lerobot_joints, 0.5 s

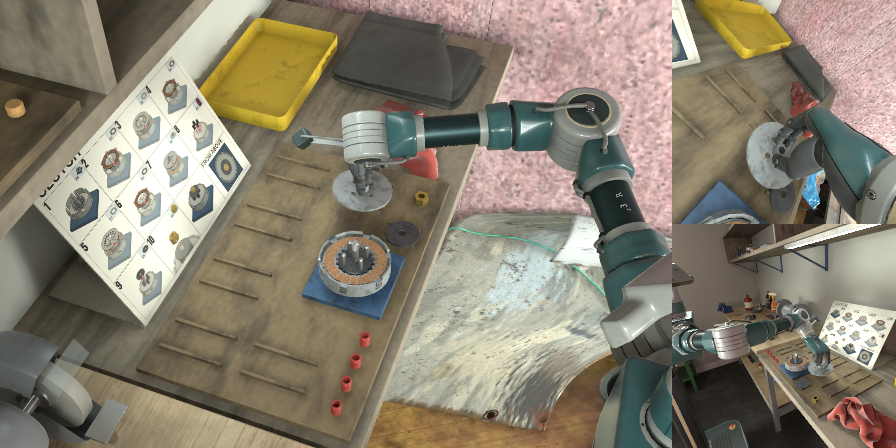R joints 114 64 -118 88 -116 92 -81, 557 -466 103, -2 -1 -100, 24 -97 0, 13, tips 15 31 124, 24 59 125, 6 60 125, -10 43 56, -22 41 51. Torso joints 625. Base. Camera 246 503 1084, 24 -64 -73, -94 -35 0
{"j1.pos": 114.5, "j2.pos": 63.6, "j3.pos": -117.7, "j4.pos": 88.5, "j5.pos": -116.0, "j6.pos": 91.8, "j7.pos": -81.3, "grip.pos": 14, "thumb_x.pos": 15.5, "thumb_y.pos": 31.0, "thumb_z.pos": 124.1, "index_x.pos": 23.9, "index_y.pos": 59.0, "index_z.pos": 125.0, "middle_x.pos": 6.1, "middle_y.pos": 59.7, "middle_z.pos": 125.5, "ring_x.pos": -10.4, "ring_y.pos": 43.1, "ring_z.pos": 55.8, "little_x.pos": -21.9, "little_y.pos": 41.4, "little_z.pos": 51.1, "t1.pos": 625.1, "forward.pos": 0.0, "left.pos": 0.0, "turn_left.pos": 0.0}

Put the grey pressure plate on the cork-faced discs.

{"j1.pos": 117.3, "j2.pos": 53.8, "j3.pos": -115.6, "j4.pos": 96.2, "j5.pos": -104.7, "j6.pos": 109.1, "j7.pos": -60.6, "grip.pos": 0, "thumb_x.pos": 16.5, "thumb_y.pos": 45.0, "thumb_z.pos": 120.1, "index_x.pos": 22.8, "index_y.pos": 53.1, "index_z.pos": 123.1, "middle_x.pos": 5.5, "middle_y.pos": 52.4, "middle_z.pos": 122.0, "ring_x.pos": -10.6, "ring_y.pos": 42.8, "ring_z.pos": 55.8, "little_x.pos": -21.5, "little_y.pos": 41.4, "little_z.pos": 51.2, "t1.pos": 624.5, "forward.pos": 0.1, "left.pos": 0.1, "turn_left.pos": 0.0}
